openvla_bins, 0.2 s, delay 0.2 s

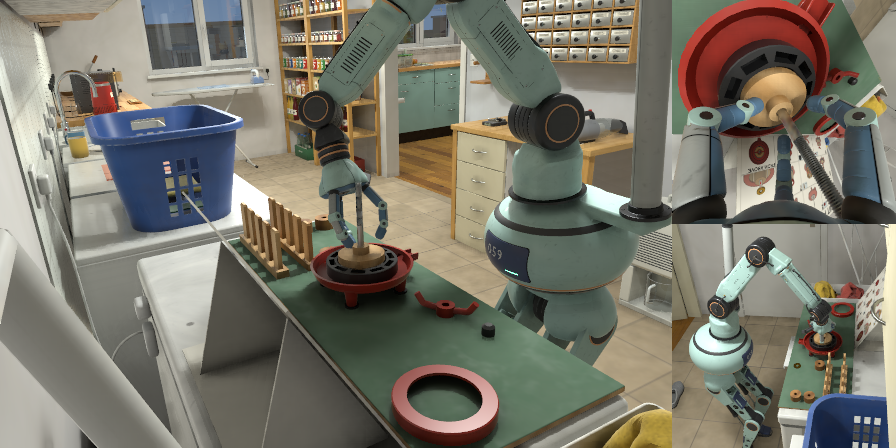R 43 26 968, 29 95 -11, 39 -22 -89, 57, tips 0 -35 145, 33 19 147, -33 19 147. Base. Camera 473, -6 -94 -34

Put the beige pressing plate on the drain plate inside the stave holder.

118 115 146 143 120 134 116 128 130 128 128 128 128 128 128 128 128 128 128
